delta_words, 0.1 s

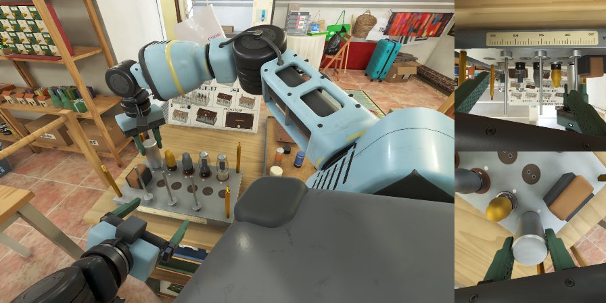R -234 363 452, 0 100 0, -76 0 -65, 42. L -147 367 225, 21 45 87, -92 -20 33, 110. Base. Head -55 40. Camera 1322, 0 64 77, 100 0 0

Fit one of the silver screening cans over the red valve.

R left 1 close 6 B500500500 E500500
